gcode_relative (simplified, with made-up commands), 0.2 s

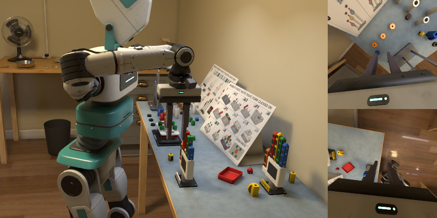R 430 -331 1118, 0 0 -100, -90 -44 0, 36. L 153 783 959, 1 -2 -100, -18 -98 2, 36. Base. Camera 640 -1334 1553, -23 92 -32, 96 26 5

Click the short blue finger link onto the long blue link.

T2 G91 G1 X-5.4 Y17.6 Z-32.9
